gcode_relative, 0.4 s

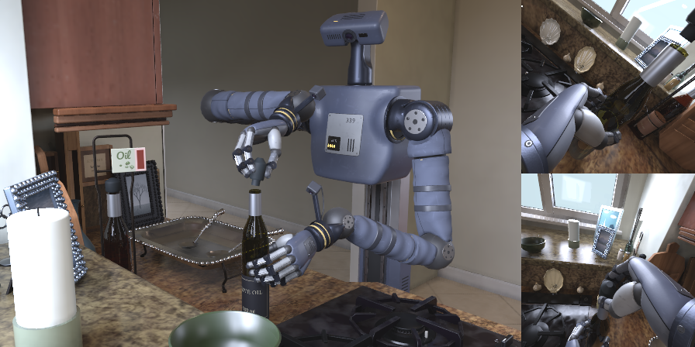R 580 148 343, 42 39 -82, 90 -32 31, 21, tips 16 29 124, 21 65 125, 4 66 125, -12 59 122, -28 61 109. L 589 142 149, 68 -65 -34, -69 -72 0, 49, tips 15 -14 124, 21 -78 125, 4 -79 125, -13 -79 121, -27 -75 109. Camera 1256 886 519, -67 -72 -18, -73 68 0

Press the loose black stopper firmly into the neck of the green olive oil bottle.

T1 G91 G1 X-2.8 Y-0.2 Z-7.9 A-5.2 B-2.0 C-0.9 S6.5
T2 G91 G1 X0.0 Y0.0 Z0.0 A0.0 B0.0 C0.0 S34.2
